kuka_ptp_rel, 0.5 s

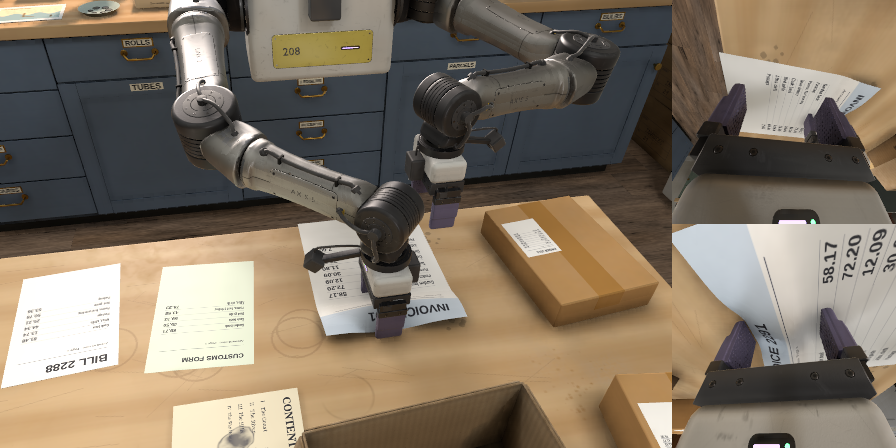R joints 78 4 -83 53 78 -88 -42, 646 -9 873, -1 0 -100, -100 0 1, 81. L joints 84 31 -83 101 85 -95 -19, 517 104 958, 0 0 -100, 100 1 0, 85. Torso joints 281. Base. Camera 1201 -194 1503, -76 16 -63, 19 98 1

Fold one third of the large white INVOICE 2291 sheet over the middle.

R: PTP_REL {A1 -0.12, A2 0.39, A3 0.01, A4 1.12, A5 -0.07, A6 -0.12, A7 0.70}
R: GRIP(78.5)
L: PTP_REL {A1 1.22, A2 -2.36, A3 1.00, A4 -9.07, A5 2.83, A6 -2.34, A7 -6.44}
